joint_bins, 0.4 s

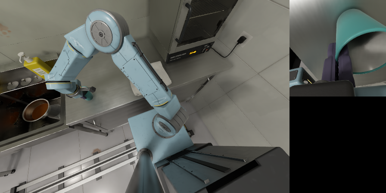R joints -27 41 41 101 -58 60 -18, 380 420 69, 11 -1 -99, 99 0 11, 2. Torso joints 491. Camera -2 162 608, 42 -16 -90, -36 -93 0

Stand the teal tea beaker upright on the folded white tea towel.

143 112 135 141 136 128 119 0 128
